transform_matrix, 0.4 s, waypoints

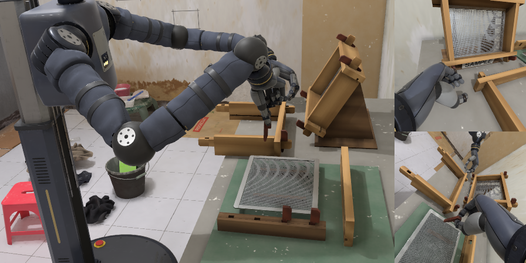R 573 -250 971, 18 -3 -98, 22 97 1, 0, tips 15 40 124, 16 55 125, 7 45 64, -10 42 57, -21 41 52. L 665 174 877, -14 -63 -76, -98 21 0, 24, tips 15 -28 124, 21 -67 125, 4 -67 125, -13 -67 122, -28 -69 109. Camera 472 -1287 1413, -7 91 -41, 100 4 -8
right matrix: -0.957 0.224 0.182 0.573 0.222 0.975 -0.034 -0.250 -0.185 0.008 -0.983 0.971; gripper: 0.000; thumb: 0.015 0.040 0.124; index: 0.016 0.055 0.125; middle: 0.007 0.045 0.064; ring: -0.010 0.042 0.057; little: -0.021 0.041 0.052
left matrix: -0.159 -0.978 -0.136 0.665 -0.746 0.209 -0.632 0.174 0.646 0.001 -0.763 0.877; gripper: 0.024; thumb: 0.015 -0.028 0.124; index: 0.021 -0.067 0.125; middle: 0.004 -0.067 0.125; ring: -0.013 -0.067 0.122; little: -0.028 -0.069 0.109

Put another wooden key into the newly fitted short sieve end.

right matrix: -0.952 0.231 0.203 0.607 0.232 0.972 -0.016 -0.091 -0.201 0.032 -0.979 0.971; thumb: 0.017 0.046 0.123; index: 0.017 0.050 0.123
left matrix: -0.159 -0.978 -0.136 0.665 -0.746 0.209 -0.632 0.175 0.647 0.001 -0.763 0.877; thumb: 0.015 -0.027 0.124; middle: 0.004 -0.066 0.125
